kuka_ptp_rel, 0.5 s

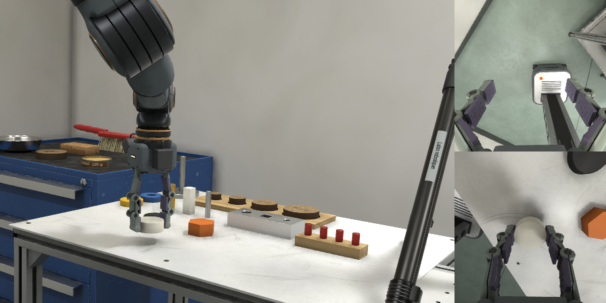R joints -3 36 79 37 -77 -32, 393 -446 44, 0 0 -100, 42 -91 0, 48. L joints 22 0 82 0 -104 0, 532 216 163, 0 0 -100, 0 -100 0, 106. Torso joints 887. Camera -722 -364 326, 97 -19 -13, -19 -98 5

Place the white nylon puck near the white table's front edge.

R: PTP_REL {A1 1.90, A2 -6.37, A3 1.37, A4 -6.75, A5 -2.48, A6 1.70}
R: GRIP(32.1)
